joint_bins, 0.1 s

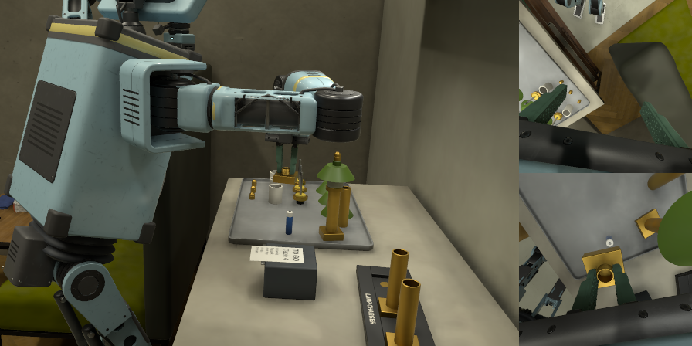R joints 108 54 -87 125 -89 92 33, 391 -226 1012, 0 0 -100, 61 -79 0, 24. L joints 4 139 37 119 138 -79 47, 354 249 1213, 0 0 -100, 0 100 0, 110. Torso joints 469. Base. Camera -516 -1195 1382, 62 73 -28, 77 -63 4

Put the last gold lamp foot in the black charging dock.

127 143 127 133 128 127 118 0 127 128 128 128 128 129 128 255 129 128 128 128
